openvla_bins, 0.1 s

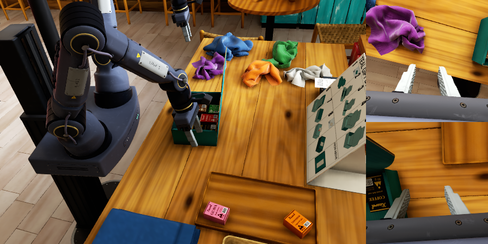R 45 48 1024, 34 77 54, -27 63 -73, 61. L 23 -388 1382, 26 76 59, -13 63 -76, 40. Base. Camera 808, -9 -77 -63

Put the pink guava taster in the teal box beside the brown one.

131 139 115 129 132 131 154 128 128 128 128 128 128 92 128 128 128
